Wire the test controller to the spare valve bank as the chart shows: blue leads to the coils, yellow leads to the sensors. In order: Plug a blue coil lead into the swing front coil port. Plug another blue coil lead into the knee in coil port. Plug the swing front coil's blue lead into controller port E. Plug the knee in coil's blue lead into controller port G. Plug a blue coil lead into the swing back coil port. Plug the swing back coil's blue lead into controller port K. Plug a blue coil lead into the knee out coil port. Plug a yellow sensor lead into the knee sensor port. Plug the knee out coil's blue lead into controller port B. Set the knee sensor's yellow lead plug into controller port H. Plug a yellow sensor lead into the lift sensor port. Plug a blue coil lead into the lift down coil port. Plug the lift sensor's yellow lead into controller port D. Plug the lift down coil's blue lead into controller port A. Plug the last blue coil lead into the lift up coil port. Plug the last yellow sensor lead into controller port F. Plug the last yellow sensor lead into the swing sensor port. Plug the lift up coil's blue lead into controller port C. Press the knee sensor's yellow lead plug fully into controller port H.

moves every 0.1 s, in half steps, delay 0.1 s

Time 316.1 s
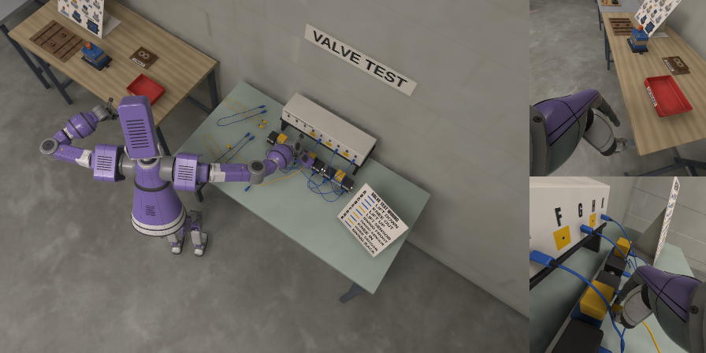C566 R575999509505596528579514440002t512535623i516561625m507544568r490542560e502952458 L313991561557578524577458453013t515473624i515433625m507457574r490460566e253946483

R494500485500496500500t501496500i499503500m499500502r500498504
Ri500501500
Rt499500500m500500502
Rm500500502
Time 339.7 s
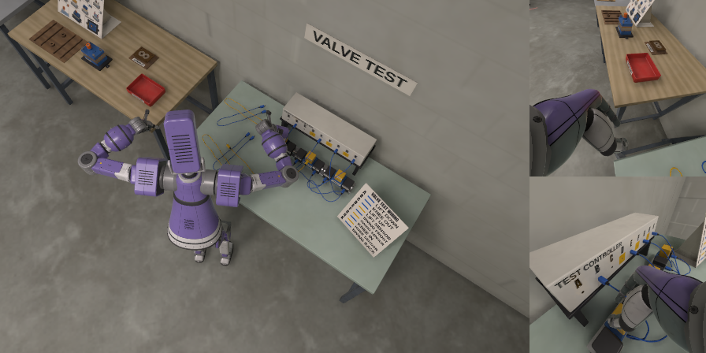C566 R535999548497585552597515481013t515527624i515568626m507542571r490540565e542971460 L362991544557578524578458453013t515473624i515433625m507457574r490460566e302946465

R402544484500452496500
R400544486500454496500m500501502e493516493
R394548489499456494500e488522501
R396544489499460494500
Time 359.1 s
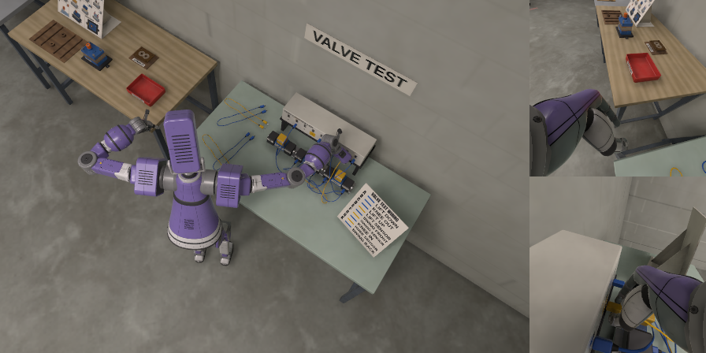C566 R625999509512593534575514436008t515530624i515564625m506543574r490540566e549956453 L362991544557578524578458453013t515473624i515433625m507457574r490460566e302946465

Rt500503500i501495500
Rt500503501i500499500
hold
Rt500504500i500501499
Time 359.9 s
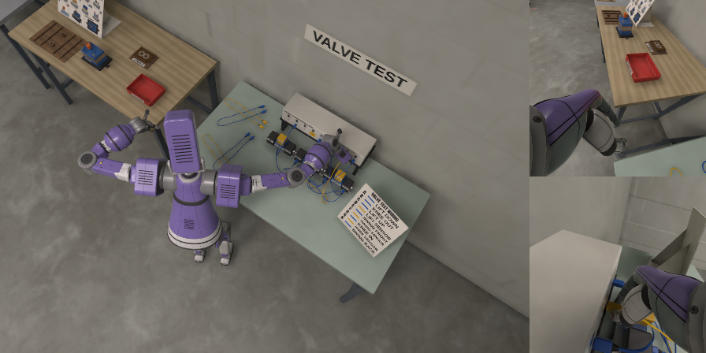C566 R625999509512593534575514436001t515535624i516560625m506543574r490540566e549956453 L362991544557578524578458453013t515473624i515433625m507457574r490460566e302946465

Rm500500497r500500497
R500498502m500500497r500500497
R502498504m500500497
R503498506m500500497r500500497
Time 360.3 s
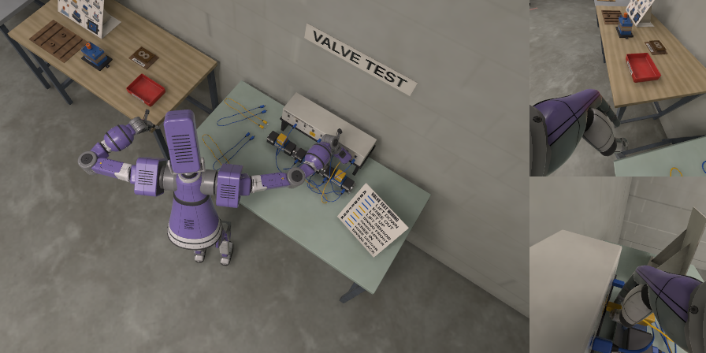C566 R625999509512593534575514436000t515536624i516558625m506544570r490540562e549956453 L362991544557578524578458453013t515473624i515433625m507457574r490460566e302946465

R503498510
R503496512m500500497r500501497
R503498514
R504498516t506527488m500500497r500501498
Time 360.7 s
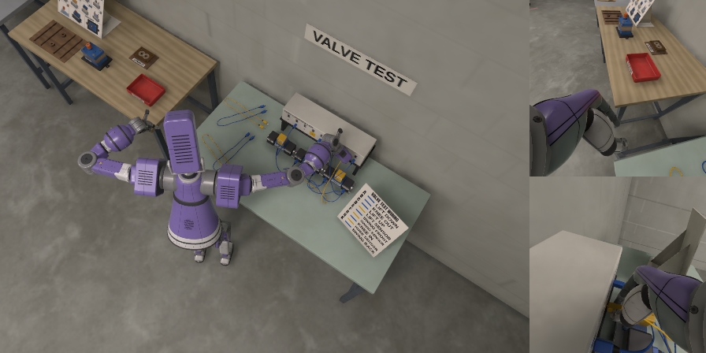C566 R626999509512594533575514435000t513536624i516559625m506544567r490540559e548956455 L361991544557578524578458453013t515473624i515433625m507457574r490460566e302946465

R504498516
hold
R501498514t509526488m500501498r500501499
hold
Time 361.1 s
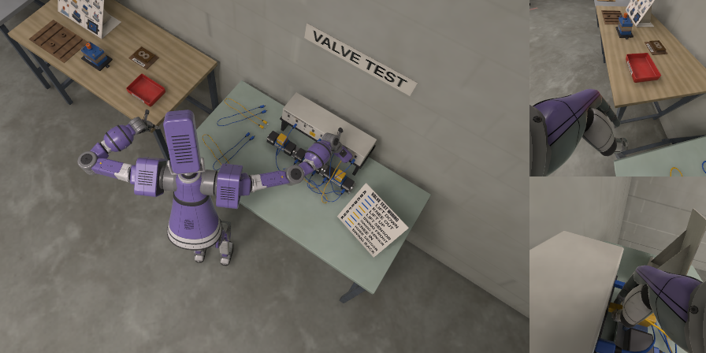C566 R626999510512594533575514435000t511537623i516559625m506544564r490541557e548956457 L361991544557578524578458453013t515473624i515433625m506457574r490460566e302946465

hold
R499500508
R496500502
R496500498
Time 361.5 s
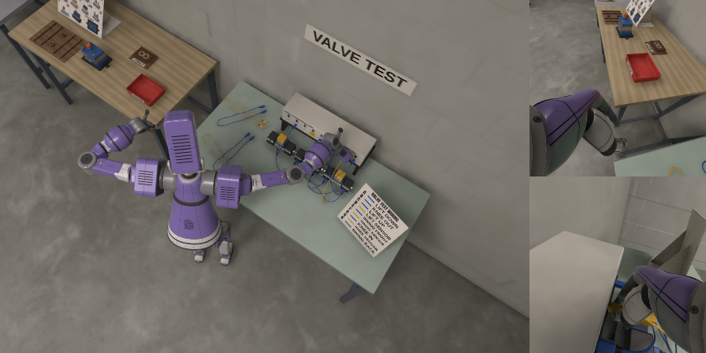C566 R626999510512594533575513435000t512537623i516559625m506545562r490542556e548956457 L361991544557578524578458453013t515473624i515433625m507457574r490460566e302946465

R496500496
R495500494
R495500494
R495500494
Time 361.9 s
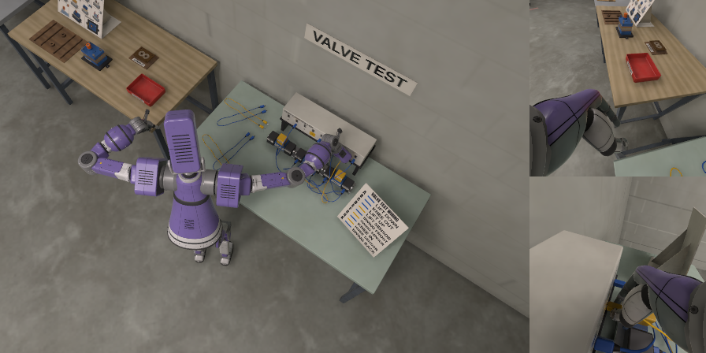C566 R625999509512593534575514436000t515537624i516559625m506545562r490542556e549956453 L362991544557578524578458453013t515473624i515433625m506457574r490460566e302946465

hold
hold
R498500498
R500500500
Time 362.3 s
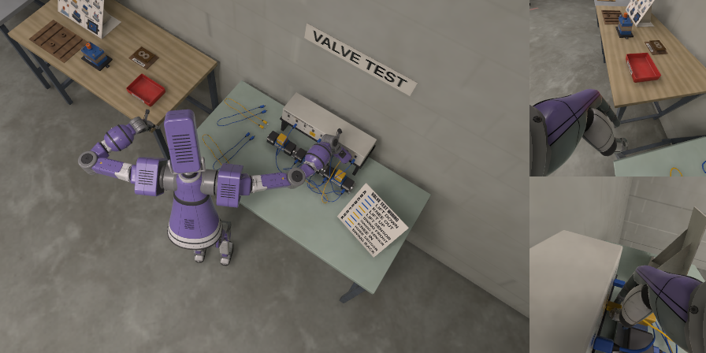C566 R625999509512593534576514436000t516537624i516559625m506545562r490542556e549956452 L362991544557578524578458453013t515473624i515433625m507457574r490460566e302946465

R500498502
R500498502t504520492i504478491r500501500
Rt502507498i501492498
R500500500t501499500i500501500r500499500
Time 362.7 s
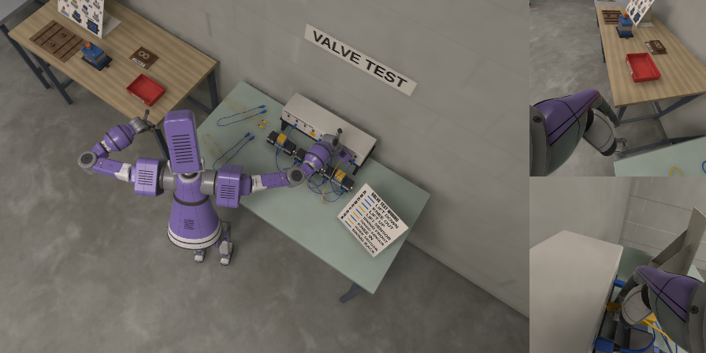C566 R626999509512593534575514436000t515537624i516559625m506545562r490542556e548956454 L362991544557578524578458453013t515473624i515433625m507457574r490460566e302946465

Rt501499500r500499500
Rt501498500i500501500
Rt501498500i500501500
Rt500494500i499505499m500500502r500500502
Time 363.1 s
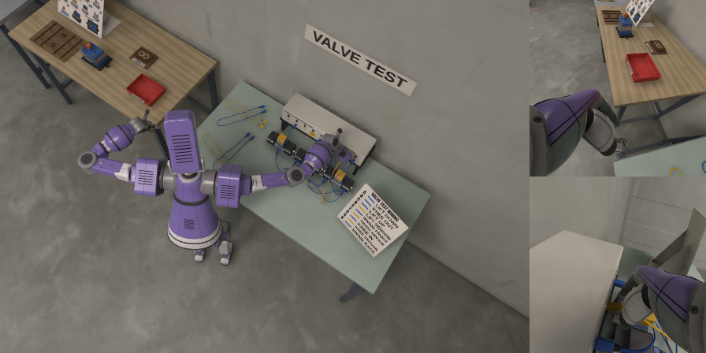C566 R626999509512593534575514436004t515534624i516562626m506545562r490542556e548956454 L362991544557578524578458453013t515473624i515433625m507457574r490460566e302946465

Rt500493500i499507499r500499505
Rm500499507r500498506
R500498498i500502500m500499504r500498506
R493486495m500499507r500499505
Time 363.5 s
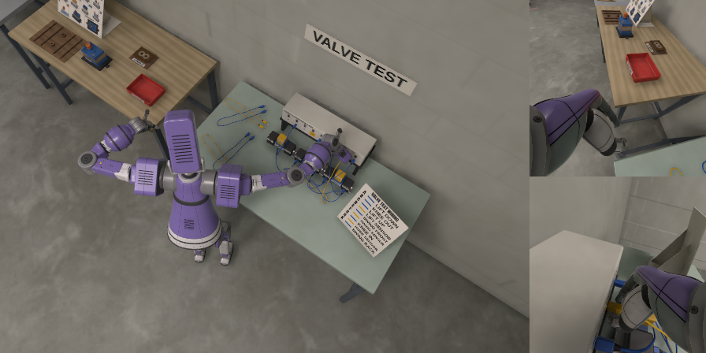C566 R625999509512593534575514436014t515527624i515569625m507544567r490540561e548956454 L362991544557578524578458453013t515473624i515433625m507457574r490460566e302946465

R487468489502496502500m500500505
R472440487504490502500m500500505
R455412489506484501500
R441396498506478503500r500500501
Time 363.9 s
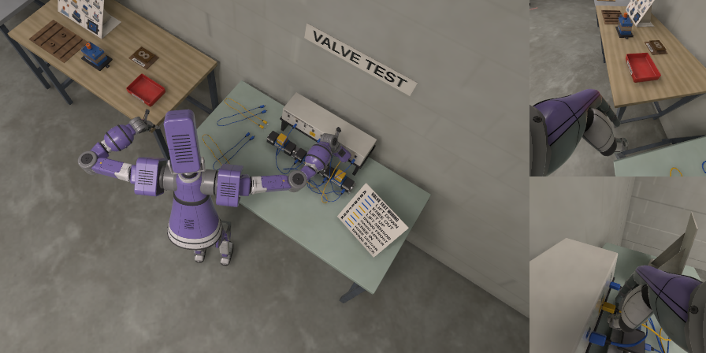C566 R621997507510593536578515439014t515527624i515568625m507543573r490540565e551952447 L362991544557578524578458453013t515473624i515433625m507457574r490460566e302946465

R436390507509472507500
R433396511509466509500e496414442
R429402512511460509500e492426447
R421414518511456511500e489444453
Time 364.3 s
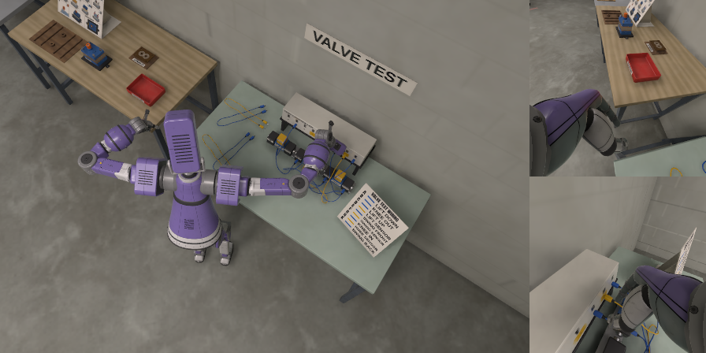C566 R608976509499591542588521458014t515527624i515568625m507543573r490540566e552935433 L361991544557578524578457453013t515473624i515433625m507457574r490460566e302946465

R414424525513454513500e490460463
R409452534512450515500
R407472538512448515500
R410496540510450517500
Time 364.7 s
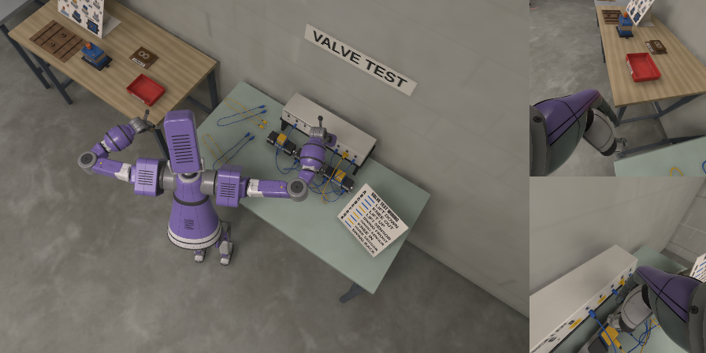C566 R588962515476586545595531491014t515527624i515568625m507543574r490540566e550926425 L361991544557578524578457453013t515473624i515433625m507457574r490460566e302946465

R411516537508452517500
R423530532508458515500
R438538525505468512500
R461534516503480508500
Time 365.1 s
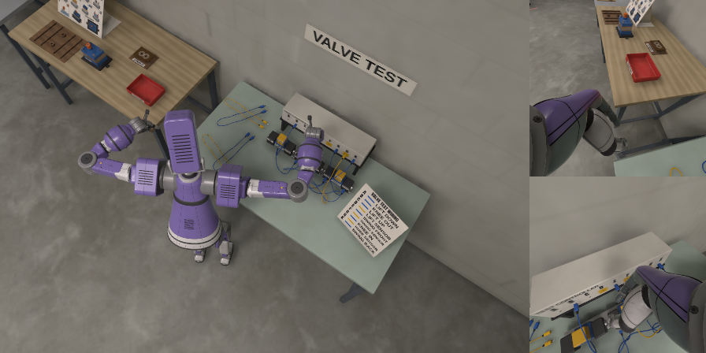C566 R570966521454580538589540523014t515527624i515568625m507543574r490540566e550927424 L362991544557578524578458453013t515473624i515433625m507457574r490460566e302946465

R479526510501488506500
R491514507
R498504502500498500500
hold
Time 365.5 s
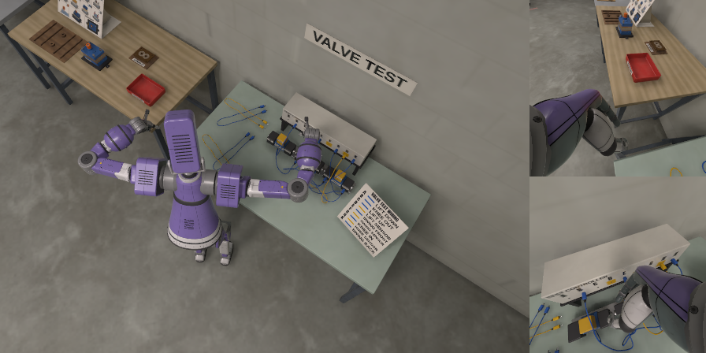C566 R566970523449578535585543529014t515527624i515568625m507543574r490540566e551928425 L362991544557578524578458453013t515473624i515433625m507457574r490460566e302946465

hold
hold
B500498499
B500495498
B499492497
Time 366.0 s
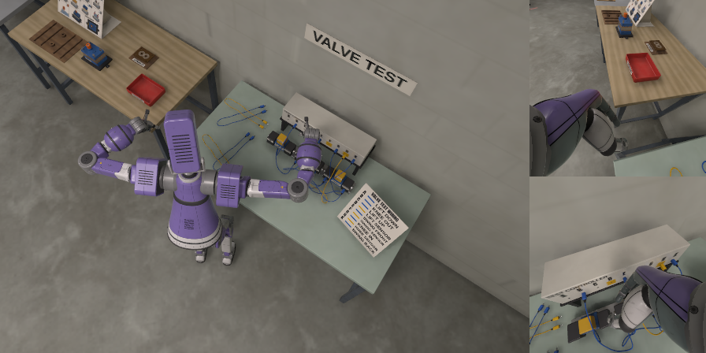C566 R566970523449579535586542530014t515527624i515568625m507543574r490540566e551928425 L362991544557578524577457453013t515473624i515433625m507457574r490460566e303946465

B499488495
B498484494
B498480493
B498478492
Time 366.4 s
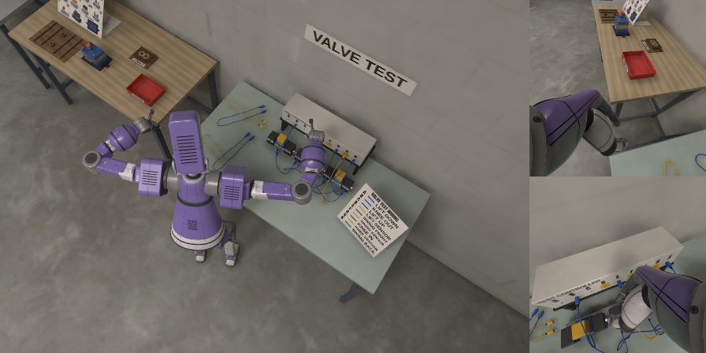C566 R573970520450579536586542528014t515527624i515568625m507543574r490540566e555928422 L369991544558578523577457452013t515473624i515433625m507457574r490460566e308946466

B498475490
B497472489
B497470488
B497467487
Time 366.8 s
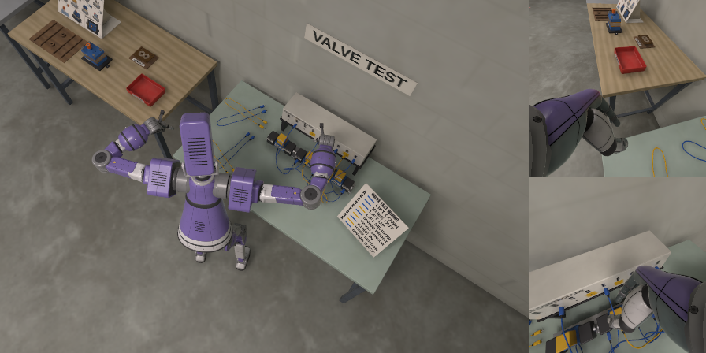C566 R586970513451579537587542526014t515527624i515568625m507543574r490540566e565928417 L383991543558578521575457450013t515473624i515433625m507457574r490460566e319946467

B497465486
B496464486
B496462485
B496461485
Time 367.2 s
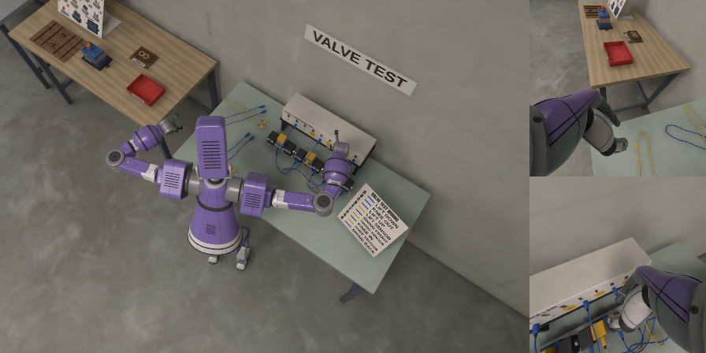C566 R604970503452578539588543522014t515527624i515568625m507543574r490540566e579928408 L402991542559578519573458447013t515473624i515433625m506457574r490460566e335946468

B496460485
B496461485
B496460484
B496460484
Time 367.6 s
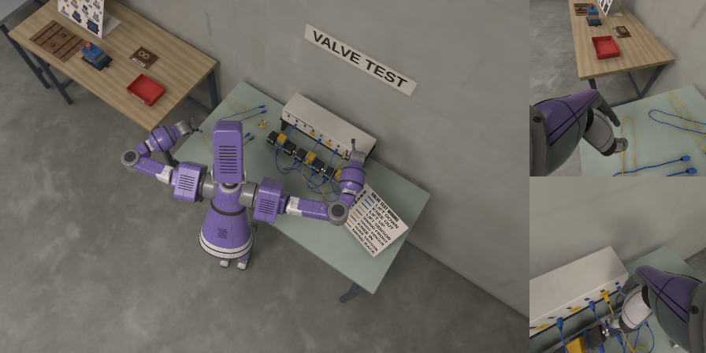C566 R624970492454578541589543518014t515527624i515568625m507543574r490540566e594928398 L424991539560578516571458444013t515473624i515433625m507457574r490460566e352946469

B496460484
B496462485
B496462485
B496464486
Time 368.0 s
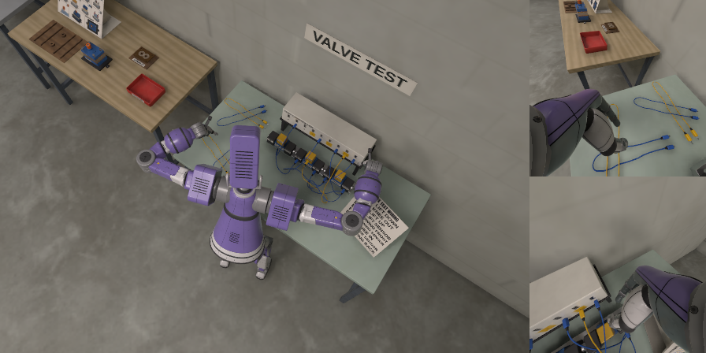C566 R643970479456578544589543514014t515527624i515568625m507543574r490540566e608928386 L445991536560578513568458440013t515473624i515433625m507457574r490460566e371946469

B497465487
B497468488
B497471489
B497473489
